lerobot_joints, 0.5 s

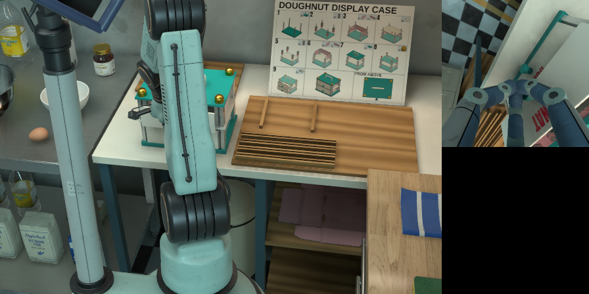R joints -24 12 124 -28 24 51, 416 156 116, 31 -1 -95, 95 -3 31, 0, tips 0 -6 147, 6 4 147, -6 4 147. Torso joints 280. Base. Camera -861 -224 1088, 77 15 -61, 17 -98 -3
{"j1.pos": -24.5, "j2.pos": 12.0, "j3.pos": 123.9, "j4.pos": -28.4, "j5.pos": 23.5, "j6.pos": 50.5, "grip.pos": 0, "thumb_x.pos": 0.0, "thumb_y.pos": -5.9, "thumb_z.pos": 147.3, "index_x.pos": 5.9, "index_y.pos": 3.9, "index_z.pos": 147.1, "middle_x.pos": -6.1, "middle_y.pos": 4.0, "middle_z.pos": 147.0, "t1.pos": 280.0, "forward.pos": 0.0, "left.pos": 0.0, "turn_left.pos": 0.0}

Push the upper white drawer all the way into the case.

{"j1.pos": -23.8, "j2.pos": 13.1, "j3.pos": 122.0, "j4.pos": -27.2, "j5.pos": 23.9, "j6.pos": 48.6, "grip.pos": 0, "thumb_x.pos": 0.0, "thumb_y.pos": 3.9, "thumb_z.pos": 142.1, "index_x.pos": -6.4, "index_y.pos": -3.9, "index_z.pos": 139.2, "middle_x.pos": 5.9, "middle_y.pos": -3.7, "middle_z.pos": 139.8, "t1.pos": 280.0, "forward.pos": 0.0, "left.pos": 0.0, "turn_left.pos": 0.0}
